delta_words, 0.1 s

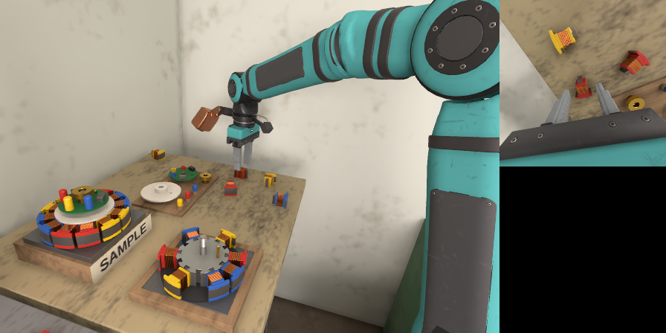R 0 358 805, 0 100 0, -50 0 -87, 47. Base. Camera 408, 3 42 91, 100 -6 0

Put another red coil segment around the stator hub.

R down 14 tipaway 0 B500500500
